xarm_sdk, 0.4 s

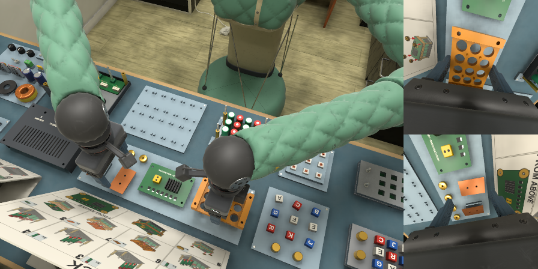R 949 -86 71, 0 0 -100, 100 1 0, 78. L 927 181 55, 0 0 -100, -100 1 0, 79. Base. Camera 1134 222 698, -47 -21 -86, -38 93 -1
right.set_servo_cartesian([948.6, -86.0, 71.3, 179.9, -0.2, 90.5])
right.set_gripper_position(599)
left.set_servo_cartesian([927.0, 180.6, 55.0, -179.8, 0.0, -90.8])
left.set_gripper_position(613)
base.move(0.0, 0.0, 0.0)

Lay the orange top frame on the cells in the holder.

right.set_servo_cartesian([948.5, -85.9, 71.3, 179.9, -0.2, 90.5])
left.set_servo_cartesian([891.0, 174.3, 92.6, -179.8, 0.0, -90.8])
left.set_gripper_position(537)
base.move(-0.1, 0.1, 0.0)
